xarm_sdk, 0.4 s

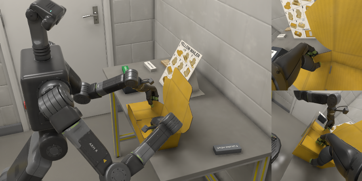R 428 -114 874, 2 22 -98, 5 97 22, 68, tips 15 5 124, 21 88 125, 4 89 125, -12 89 122, -27 90 109. L 515 159 859, 15 -24 -96, -79 -61 2, 17, tips 15 -31 124, 21 -63 126, 4 -64 126, -12 -63 122, -28 -65 110. Base. Camera 20 -1186 1802, 24 82 -51, 95 -30 -3
right.set_servo_cartesian([427.8, -114.5, 873.8, 167.4, 0.3, 176.8])
right.set_gripper_position(603)
right.move_thumb(15.2, 5.3, 124.5)
right.move_index(20.8, 88.3, 125.5)
right.move_middle(3.9, 88.6, 124.9)
right.move_ring(-12.3, 89.0, 121.8)
right.move_little(-26.8, 89.6, 109.0)
left.set_servo_cartesian([514.6, 159.1, 859.5, 178.6, -16.4, -51.9])
left.set_gripper_position(149)
left.move_thumb(14.7, -31.4, 124.2)
left.move_index(21.0, -62.5, 125.6)
left.move_middle(3.8, -63.8, 125.6)
left.move_ring(-12.4, -62.8, 121.5)
left.move_little(-28.0, -65.3, 109.5)
base.move(0.0, 0.0, 0.0)

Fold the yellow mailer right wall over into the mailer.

right.set_servo_cartesian([428.2, -118.3, 864.2, 169.3, -0.3, 176.3])
right.set_gripper_position(469)
right.move_thumb(15.3, 5.2, 124.5)
right.move_index(20.8, 88.4, 124.8)
right.move_middle(3.4, 77.9, 125.6)
right.move_ring(-12.3, 89.6, 121.8)
right.move_little(-27.6, 91.5, 108.9)
left.set_servo_cartesian([502.7, 147.7, 862.9, 181.1, -14.1, -40.6])
left.set_gripper_position(136)
left.move_thumb(14.9, -31.3, 124.9)
left.move_index(21.0, -62.4, 125.6)
left.move_middle(4.7, -60.4, 124.5)
left.move_ring(-12.4, -62.7, 121.6)
left.move_little(-27.9, -65.5, 109.5)
base.move(-0.1, 0.0, 0.0)
